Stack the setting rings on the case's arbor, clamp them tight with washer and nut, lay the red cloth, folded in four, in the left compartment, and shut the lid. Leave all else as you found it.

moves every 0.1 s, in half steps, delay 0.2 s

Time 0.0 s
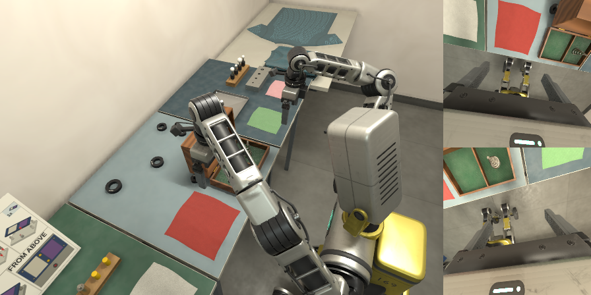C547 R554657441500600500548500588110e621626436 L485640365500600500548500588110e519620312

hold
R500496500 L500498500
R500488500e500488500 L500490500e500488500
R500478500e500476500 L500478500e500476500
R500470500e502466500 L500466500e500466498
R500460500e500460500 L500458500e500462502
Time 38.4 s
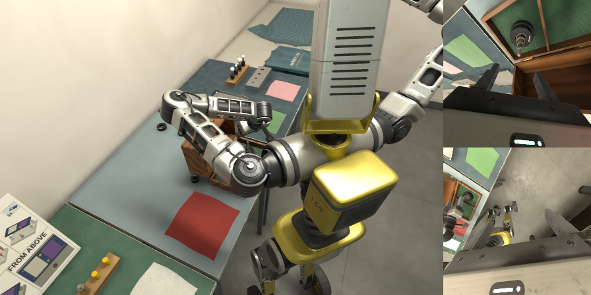C547 R604607470500600500593500536110e652575422 L514683447479586546409500459073e459614405

L458430513e472470452
L440444521500496500500
L428458527
L421472529500496500500
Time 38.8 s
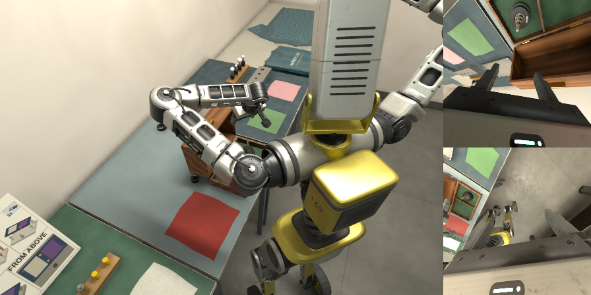C547 R604607470500600500593500536110e652575422 L510667448480586546409501459073e453605396

L419482533500494500500
L420488535500494502500
L422494537500496502500
L421498539500494500500
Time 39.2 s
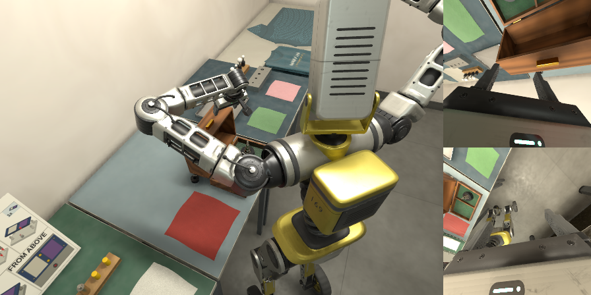C547 R604607470500600500593500536110e652575422 L491658455478587545411501455073e446606386

L421502539500494500500
L421504541502494500500e494508492
L421504541502494500500
L421506541502494500500
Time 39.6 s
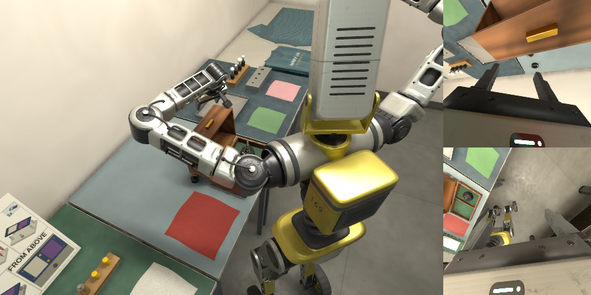C547 R604607470500600500593500536110e652575422 L474657463477587543412500452073e443609382

L421512539500494500500
L426512538500494502500
L444510530
L464508521502496500500
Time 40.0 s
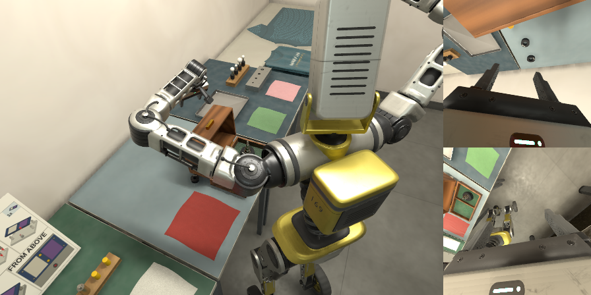C547 R604607470500600500593500536110e653575422 L456659473475587542415501448073e442612383

L486504509
hold
L500500500
hold
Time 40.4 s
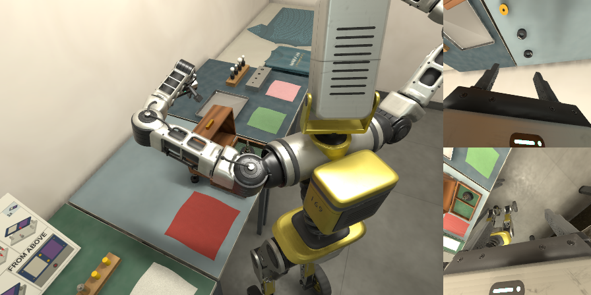C547 R604607470500600500593500536110e653575422 L447661477473587542416501445073e443614385

hold
L498500498 B500500499
R502500498 L497500497 B500500497
R504500499 L497498497 B500500495
R506500499500502500500 L497498495500498500500 B500500494
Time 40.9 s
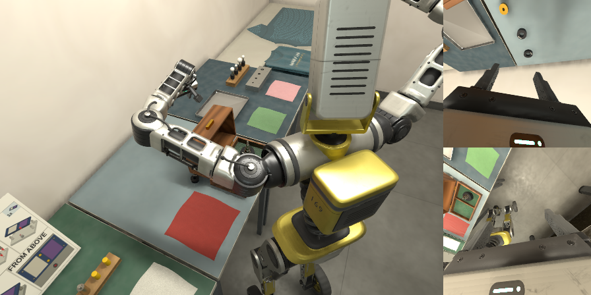C547 R604607470500600500593500536110e653575422 L447661477473587542416500445073e443614385

R507500497 L494500492 B500500492
R505500497500502500500 L488500489500498500500 B500500490
R507500497 L487500487500496500500 B500500488
R507500497500502500500 L485500484500496500500 B500500486
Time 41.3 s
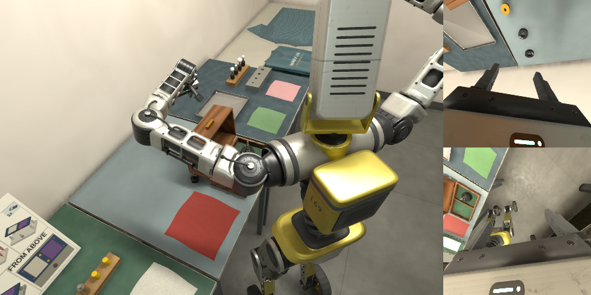C547 R607607468500600500594500534110e655575419 L448661478473587542416500446073e443614386

R507500497 L482500481500496500500 B500500485
R505500497500502500500 L478500479500494500500 B500500484
R504500499 L475500476500494500500 B500500482
R504500499 L473500473500494500500 B500500480
